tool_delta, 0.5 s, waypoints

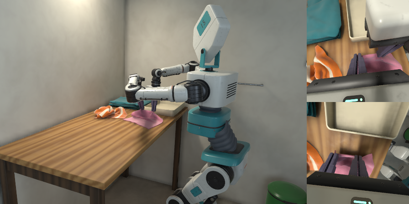R 18 427 1578, -5 99 -12, 93 0 -38, 4. L -66 423 1610, 19 86 46, 93 0 -38, 4. Base. Camera 1290, 1 23 97, 100 -4 0

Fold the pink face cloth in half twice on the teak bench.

R526500533500500500501 L500500542500500500497
